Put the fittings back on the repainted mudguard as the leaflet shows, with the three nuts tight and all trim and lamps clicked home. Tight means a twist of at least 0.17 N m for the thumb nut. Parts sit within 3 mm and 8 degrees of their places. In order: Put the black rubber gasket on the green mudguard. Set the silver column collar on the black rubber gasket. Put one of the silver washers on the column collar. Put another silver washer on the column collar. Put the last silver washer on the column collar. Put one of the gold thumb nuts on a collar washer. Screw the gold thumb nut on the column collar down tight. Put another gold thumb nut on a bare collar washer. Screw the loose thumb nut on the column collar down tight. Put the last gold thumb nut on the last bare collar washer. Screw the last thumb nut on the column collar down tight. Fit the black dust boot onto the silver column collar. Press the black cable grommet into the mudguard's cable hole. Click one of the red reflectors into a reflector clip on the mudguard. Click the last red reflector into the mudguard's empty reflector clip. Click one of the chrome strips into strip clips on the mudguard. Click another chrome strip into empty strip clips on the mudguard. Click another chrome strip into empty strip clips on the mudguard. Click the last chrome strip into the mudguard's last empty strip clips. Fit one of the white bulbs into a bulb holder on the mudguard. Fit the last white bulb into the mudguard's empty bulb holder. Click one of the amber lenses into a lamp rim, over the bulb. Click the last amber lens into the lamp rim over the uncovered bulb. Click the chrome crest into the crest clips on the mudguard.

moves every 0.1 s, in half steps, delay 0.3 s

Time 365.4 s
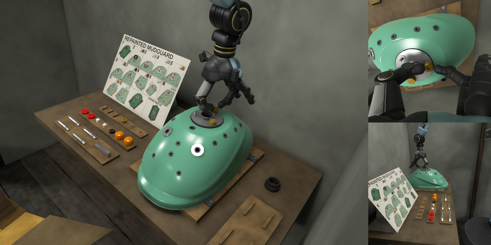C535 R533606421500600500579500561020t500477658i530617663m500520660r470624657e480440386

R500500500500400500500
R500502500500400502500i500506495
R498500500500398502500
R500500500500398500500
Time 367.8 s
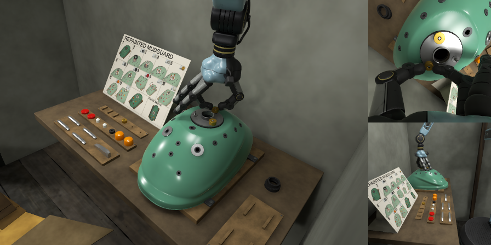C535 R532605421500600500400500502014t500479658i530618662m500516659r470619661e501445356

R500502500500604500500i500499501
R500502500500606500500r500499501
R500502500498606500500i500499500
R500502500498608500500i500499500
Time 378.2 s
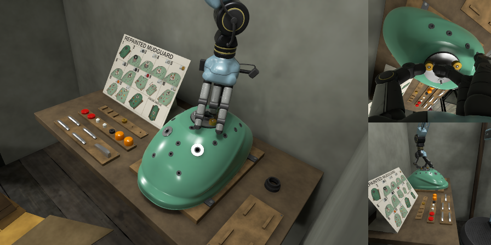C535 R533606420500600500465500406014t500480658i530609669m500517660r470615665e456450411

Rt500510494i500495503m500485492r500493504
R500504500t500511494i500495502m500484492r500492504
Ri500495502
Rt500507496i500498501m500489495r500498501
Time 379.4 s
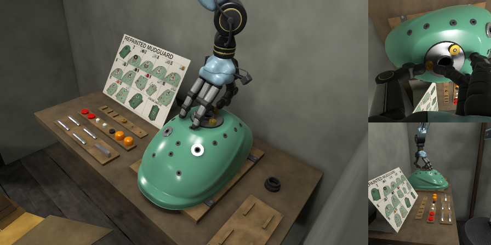C535 R532606420500600500423500436016t500479658i530602673m500518660r470604672e448457419

R502498502500408502500i500514491r500513491
R504500499500408500500i500512491r500511492
R502500498500408500500i500510493r500509493
R500498500500406500500i500508494r500507494
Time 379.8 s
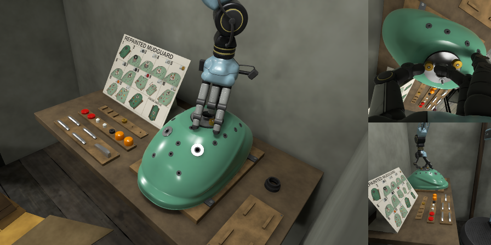C535 R532606420500600500476500403019t500477658i530607670m500520660r470609669e455451412

R500500500500402500500i500506495r500505496
R502500500500400502500r500503497
R502500500500400502500
R500500500500398502500t500501500i500504496
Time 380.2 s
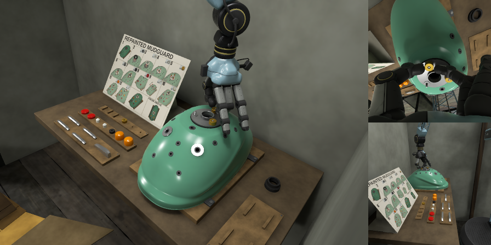C535 R533606420500600499546499411020t500477658i530622660m500520660r470621660e463446405

R498500502502398500500i500503497r500501499
R500498502502398500500
R500498500500398500500
R498500502500400502500i500503497
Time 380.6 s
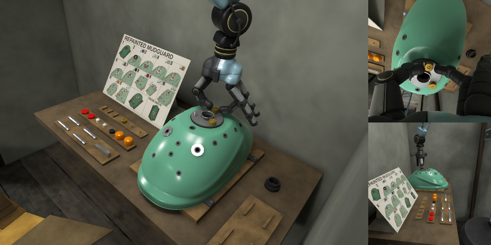C535 R533606420500600499595500470020t500477658i530621661m500520660r470624657e471443396

R498500502500400502500
R500500500500398500500i500503497
R500500498500398500500i500503497
R502500498500400500500i500503497
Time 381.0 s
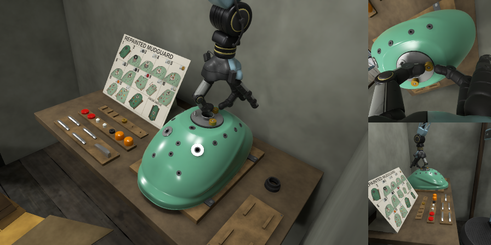C535 R533606421500600500589500546019t500478658i530620662m500520660r470625657e478440387

R500500498500400500500i500503497
R498500498500398502500i500503497
R498500500500398502500i500504496
R500500500500400500500
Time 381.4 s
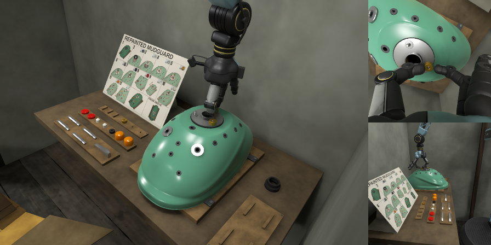C535 R533606421500600500530500595019t500478658i530617663m500520660r470625657e485440379

R498500500500400500500i500506495
R496500499500398500500
R498500498500398500500
R500500500500398502500i500505496
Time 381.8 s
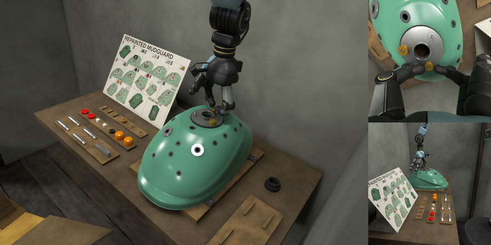C535 R533606421500600500454500589019t500478658i530615665m500520660r470625657e492441369

R502500500500400502500i500505496
R502502498502402500500i500505496
R500500498502404500500i500504496
R500500500500406500500i500503497
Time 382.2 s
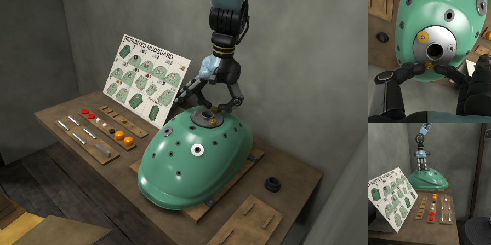C535 R532606421500600499404500529019t500478658i530618663m500520660r470625657e499444360

R502500498500414500500t500502500m500498500
R502500500500450500500t500505500m500495500
R500500500500488500500m500495500
R498502502500506500500t500501500m500496500
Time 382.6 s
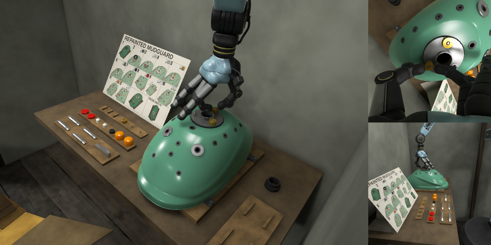C535 R532606420500600500410500456019t500478658i530623658m500520660r470625657e505449350

R498502500500514500500t500504497i500497502m500492495r500497503
R498502500500546500500t500509494i500493506m500484490r500494505
R498504502500580500500t500510494i500493506m500483490r500493506
R498502502500594500500t500511494i500492506m500482490r500492506
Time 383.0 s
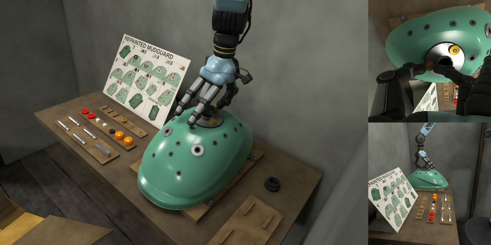C535 R533606420500600500421500439015t500480658i530624657m500518661r470625657e506450348

R498502502500598500500t500512494i500492506r500492506
R498502502500600500500t500512493i500492506m500481489r500492506
R499502504500602500500i500492505r500492505
R499504504500604500500i500492505r500492505
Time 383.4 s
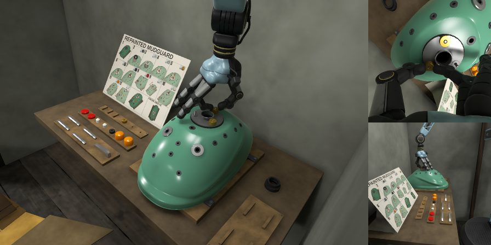C535 R533606420500600500401500484014t500480658i530617663m500517660r470618662e502447354

R501504504500604500500i500492505m500481490r500492505
R501502504500604500500i500492505r500492505
R501502504500606500500i500492504m500482490r500492505
R500502502500610500500r500493504
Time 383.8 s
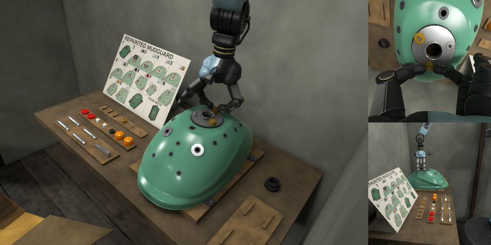C535 R533606421500600500419500558014t500480658i530607670m500517660r470608669e496443363

R502502502500610500500
R502502502500608500500t500511494i500497501m500483491
R502502502500608500500i500497501
R502502502500610500500
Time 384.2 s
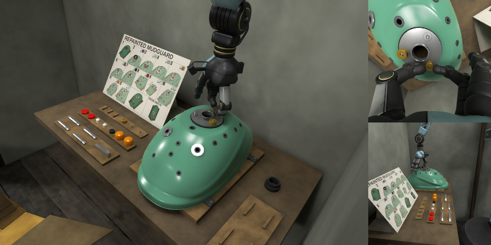C535 R533606421500600500487500599014t500480658i530598675m500517660r470599675e489440373

R502502502500610500500
R502502500500608498500m500484491
R502502500500608498500
R502502500500610500500
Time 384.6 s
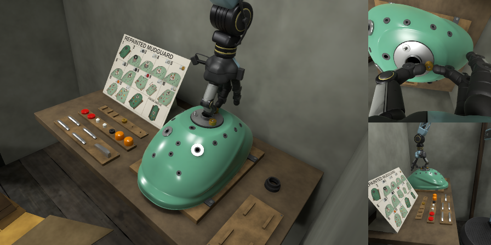C535 R533606421500600500564500577014t500479658i530595676m500517660r470597676e482440382

R500502500500610500500e458514551
R500502500498608500500
R500502500498606498500
R498502500500604498500
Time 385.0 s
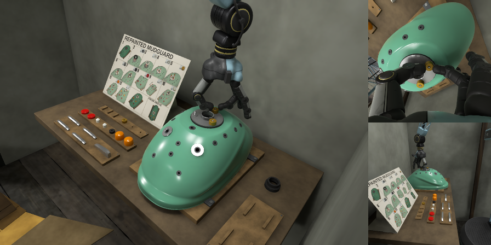C535 R533606421500600500600500504014t500479658i530595676m500517660r470597676e475441391

R498502500500600500500
R498502498500598500500
R498502498498596500500m500484492
R498502500498596500500
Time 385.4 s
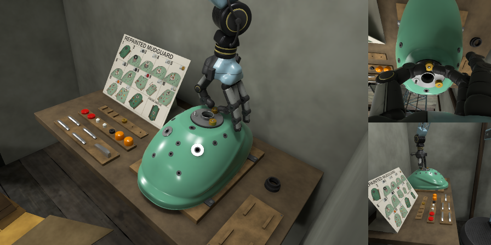C535 R533606420500600500571500430014t500480658i530595676m500517660r470597676e466444401

R498502500498594500500
R498502500500590498500m500485492
R498502500500588498500e461530538
R498502500500588500500e459534538
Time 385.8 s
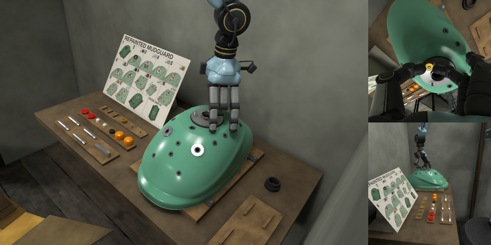C535 R533606420499600500504500400014t500480658i530595676m500517660r470597676e459449409

R498502500500586500500e453548544
R498502500500556500500e459542536
R498502500500520500500m500486493
Rt500509495
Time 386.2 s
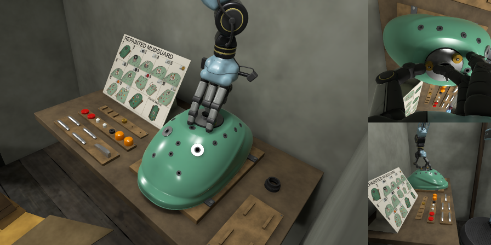C535 R533606420500600500440500420014t500480658i530595676m500517660r470597676e451454416

Rm500487494
R500500500498500500500t500508496m500489495
Rt500503498m500495498
Rt500499500m500500499
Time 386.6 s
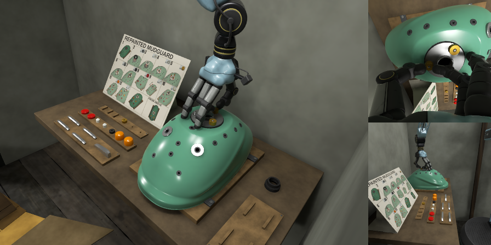C535 R533606420500600501422500438013t500480658i530595676m500516660r470597676e446460420

Rm500501500
Rt500499500
Rt500498500m500502500
Rt500497500m500503500
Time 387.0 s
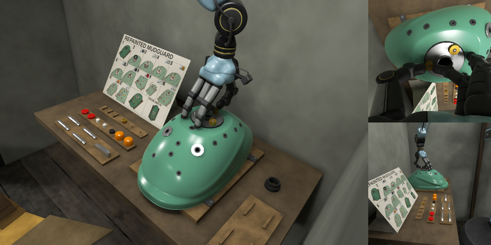C535 R533606420500600500422500438013t500480658i530595676m500516660r470597676e446460421

Rt500494500i500511494m500507500r500510494
Ri500520489m500507500r500516490
Rr500520487
Ri500515491r500516489
Ri500512491r500512491
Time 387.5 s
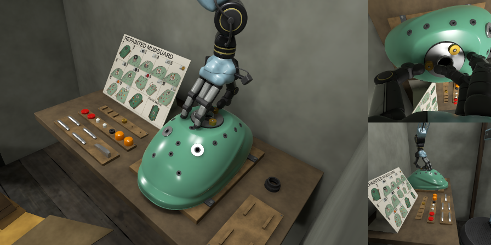C535 R533606420500600500422500438022t500476658i530599674m500521660r470601673e446460421

R500500500500498500500i500509492r500508494
R500502498500468500500i500506495r500505496e531466472
R500502498500432500500i500504497e561440445
R504498499502414500500r500501499
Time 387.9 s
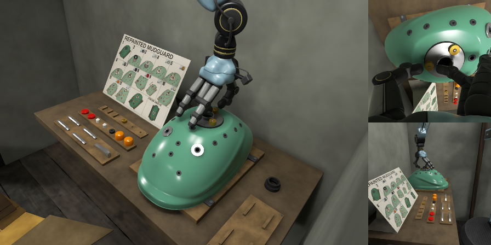C535 R533606420500600500422500438028t500474658i530620661m500525660r470621660e446460421

R504498499502410500500
R498500502500410500500
R500500500500408500500i500501499
R503500497500406500500
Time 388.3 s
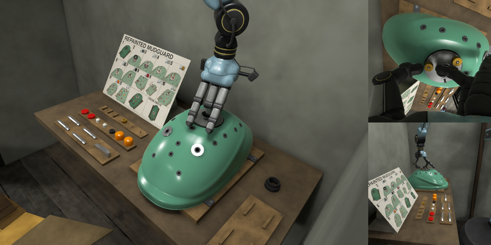C535 R533606420500600500463500407028t500473658i530624658m500524659r470624657e455451412

R502500500500404500500
R500498502500404500500
R500498502500402502500i500502498
R502500500500400502500
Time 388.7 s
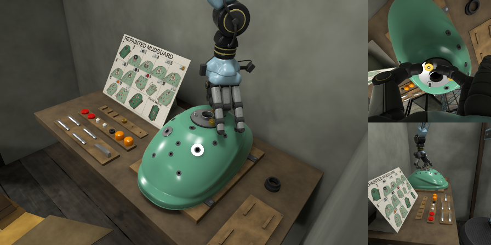C535 R533606420500600500533500406028t500473658i530623658m500525660r470625657e462446405

R502504500500410500500
R500510502500438500500
R498512502500466500500t500503500i500502498m500497500
R500506500500490500500t500505500m500495500
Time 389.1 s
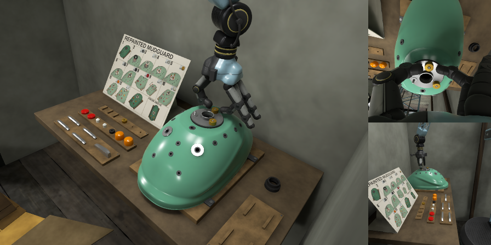C535 R533606420500600500589500454028t500473658i530623659m500525660r470625657e470443397

R500500498500504500500
R500498498500508500500t500504500m500495500
R500500500500506500500t500498500m500495500
R500500500500506500500m500495500
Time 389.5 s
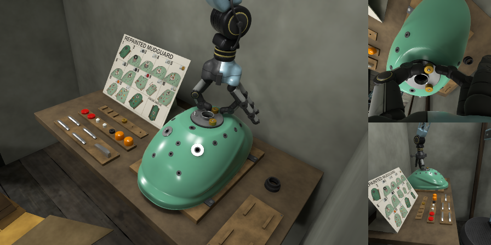C535 R533608421500600500597500475022t500476658i530622659m500521660r470625657e473443395

R500500498500516500500t500502499m500497499
R498500498500534500500t500510495i500499500m500488493r500495504
R498500498500548500500t500515492i500495504m500480487r500493506
R498500498500552500500t500516491i500493506m500476484r500493506
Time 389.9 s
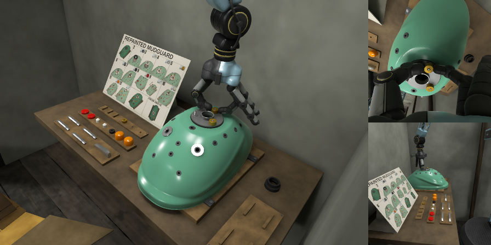C535 R533608421500600500595500469019t500475658i530622659m500517660r470625657e473443395

R499500496500552500500i500494505r500492506
R497500497500552500500t500516492i500495503m500474484r500492506
R497500497500554500500i500495503r500492506
R495500497500554500500i500497502r500492505
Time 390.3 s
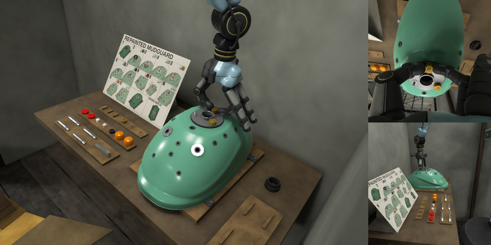C535 R533608421500600500579500438015t500479657i530614666m500517659r470618662e470445398

R495500497500542500500t500509496i500502498m500485493r500497502
R495500497500522500500t500501500i500506496m500498500r500504497
Rt500499500m500501500
Rt500499500
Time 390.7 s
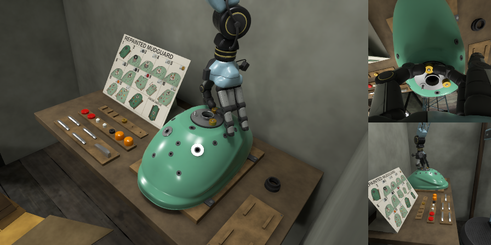C535 R533608420500600500549500413014t500479657i530604673m500517659r470608669e466446402

Rt500499499m500501499
Rt500498500
R500500500t500495500m500504500
Rt500494500i500508494m500507500r500505496
Ri500510492m500506500r500508494
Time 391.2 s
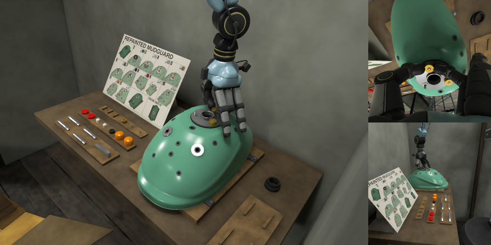C535 R533608420500600500544500410018t500477657i530608671m500519660r470614666e465447403

Rt500499500i500508494m500503500r500509493
R502500500500486500500t500501501i500514489r500506495
R502500500500454500500r500504497
R502500502500432500500i500510492
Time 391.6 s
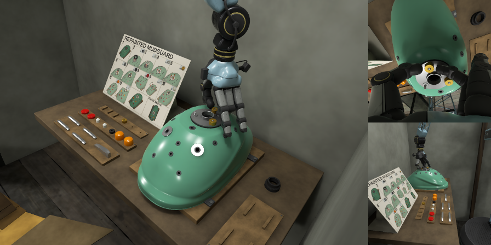C535 R533608420500600500544500410029t500472657i530611668m500525659r470619662e465447403

R502498502500426500500i500505496
R500500500500424500500i500503497m500500501
R498500500502424500500r500502498
R500500500500440502500t500503500m500498501r500502498
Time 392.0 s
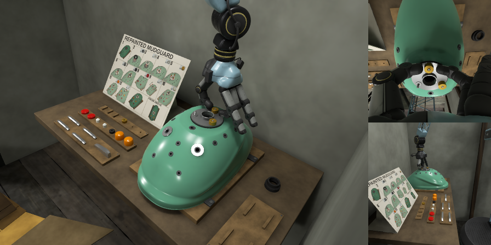C535 R533608420500600499574500432028t500473658i530623659m500525659r470624658e468445400

Rt500505500m500495500
R498500502500500500500m500495500
R498500500502508500500t500504500m500494500
R500498498500508500500t500498500m500495500
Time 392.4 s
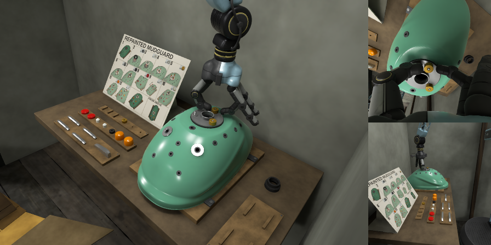C535 R533608420500600500597500475027t500474658i530622660m500524660r470623659e473443394

R502498498500506500500m500498500
R500500500500514500500t500504497i500502498m500492495r500501499
R498500500500534500500t500512493i500498501m500483489r500498502
R498500498500548500500t500517491i500494505m500475484r500494505
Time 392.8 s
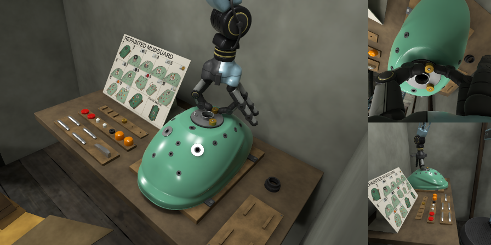C535 R533608420500600500596500471019t500476658i530622660m500518661r470622659e473443394

R498500498500552500500i500493506m500477485r500492507
R498498498500552500500t500516492i500494504m500475485r500491507
R498498498500552500500i500495503r500493505
R498498498500554500500t500515492i500496503r500495504
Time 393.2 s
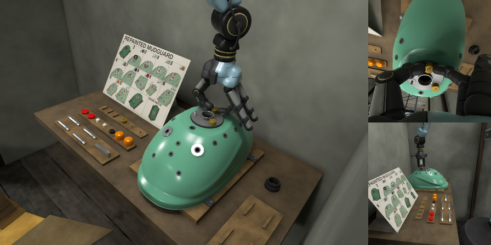C535 R533608420500600500584500446014t500479657i530615665m500516659r470618663e471444397

R498500498500554500500i500493504
R498500498500544500500t500508496i500496502m500485492r500499500
R498500498500522500500t500501500i500501499m500498500r500502499
Rt500499500i500505497m500499500
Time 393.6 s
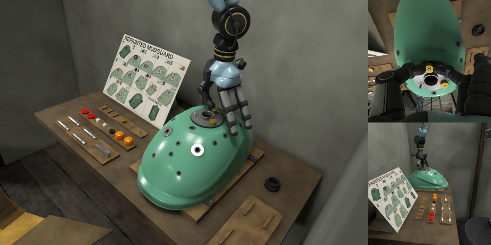C535 R533608420500600500557500418014t500479657i530610669m500517659r470610669e467445401

Rm500500499
Rt500499499m500500499
Rm500500499
Rt500496500m500504500
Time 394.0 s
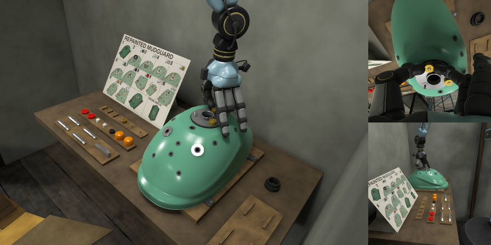C535 R533608420500600500545500410017t500478658i530609669m500518660r470608670e465446403

Rt500494501i500507495m500506500r500509493
Rt500494501i500510492m500507500r500510493
Rt500498501i500510492m500503500r500508494
Ri500508493r500511491
Ri500506495r500507494
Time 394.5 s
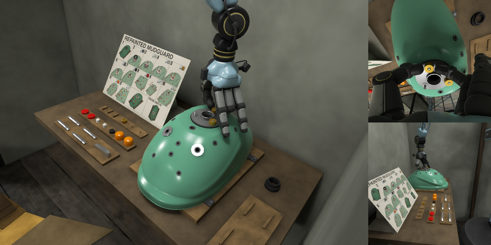C535 R533608420500600500544500410026t500474657i530613666m500523660r470611668e465446403

R500500500500486500500t500501500r500506494e500500500
R502498502500456500500r500503497
R502498502500432500500
R502498500500424500500
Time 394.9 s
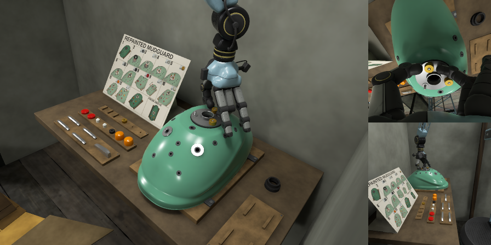C535 R533608420500600500546500411029t500472658i530623658m500525660r470622660e465446403

R500500500500424500500r500501499
R498500502500426500500
R500500500500442500500t500503500m500497500
Rt500505500m500495500
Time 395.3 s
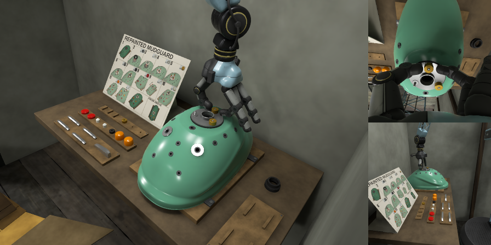C535 R533608420500600500583500444029t500473658i530624657m500525660r470624657e469445399

R500500500500498502500
R498500500500506502500t500504500m500495500
R500500500500506500500t500498500m500495500
R500498500500506500500m500495500
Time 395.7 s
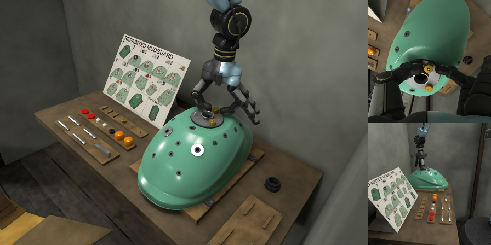C535 R533608420500600500597500475023t500476658i530624657m500522660r470625657e473443395

R500500500500516500500t500501499m500497499r500500501
R500500498500536500500t500509496i500496504m500488493r500495504
R498500498500548500500t500514493i500493506m500482488r500493506
R498500498500552500500t500514493i500493506m500479487r500490509
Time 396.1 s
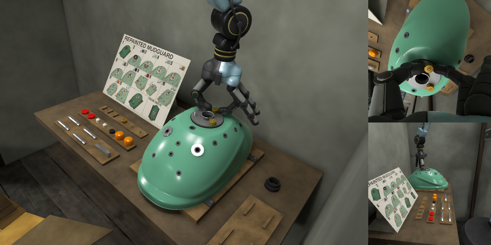C535 R533608421500600500595500470020t500475658i530624657m500518661r470625657e473443395

R498500498500552500500t500514492i500492506m500477485r500492506
R498500498500552500500t500514492i500492506m500476485r500495504
R497500497500552500500t500515493i500492506m500474485r500495503
R497500497500552500500i500492505r500495503
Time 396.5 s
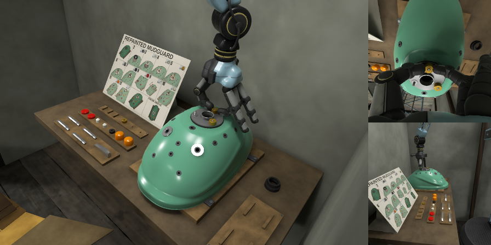C535 R533608421500600500579500438015t500479657i530618663m500517659r470615666e470445398

R497500497498544500500t500515493i500492505r500496503
Rt500515492r500494504
R498502498500506500500i500494504m500474484r500495503
Ri500495503r500499500
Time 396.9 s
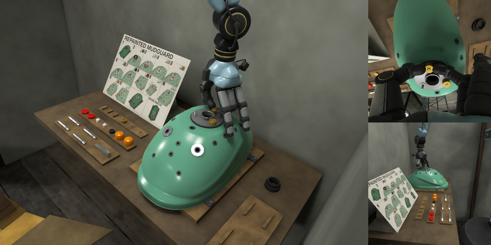C535 R533608420500600500549501413014t500479657i530608670m500516660r470608670e466446402

Rr500501499
Rt500509496i500499500m500485492r500501500
Rt500501500i500503498m500498500r500499501
Rt500499500m500500501
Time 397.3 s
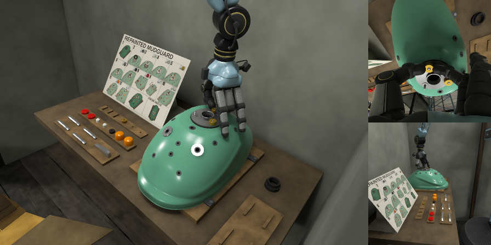C535 R533608420500600500545500411014t500479657i530602674m500517660r470604672e465447403

Rm500501500
Rt500499499
R502502500t500499500m500500499
Rt500495500m500503499
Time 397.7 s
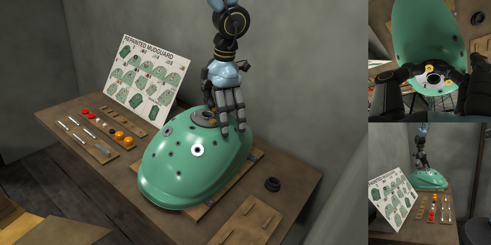C535 R533608420500600500545500410017t500478657i530603673m500518661r470604673e465447403

Rt500493501i500510493m500507499r500509494
Rt500493501i500515490m500508499r500518487
Rt500498501i500516489m500504500r500516488
Rt500501501i500512491r500512490
Rt500502500i500507494m500499501r500506494
